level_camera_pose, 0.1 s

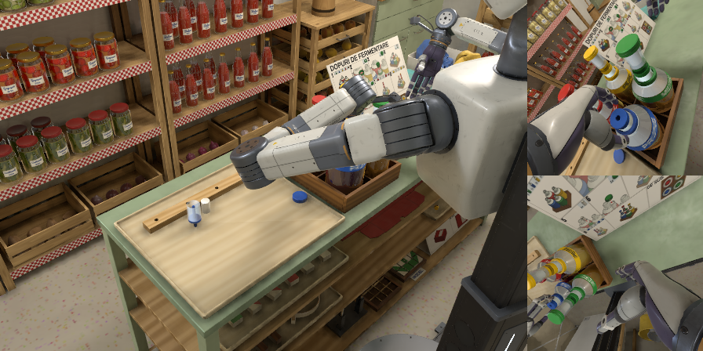R 489 693 1407, -48 33 -81, -1 92 39, 96, tips 15 -12 123, 21 106 124, 4 106 125, -13 107 122, -28 104 102. L 249 751 1176, 1 100 1, 3 1 -100, 65, tips 15 -7 124, 24 -87 126, 6 -87 125, -10 -39 63, -21 -39 58. Base. Camera 963, 0 61 80, 100 0 0
R622673602452533419499592539096t500500500i500500500m500500500r500500500l500500500 L562688544501600501503501400065t500500500i500500500m500500500r500500500l500500500 B500500500

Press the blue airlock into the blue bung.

L562688544501600501503501400064i500501500m500499500r500499503l500500501
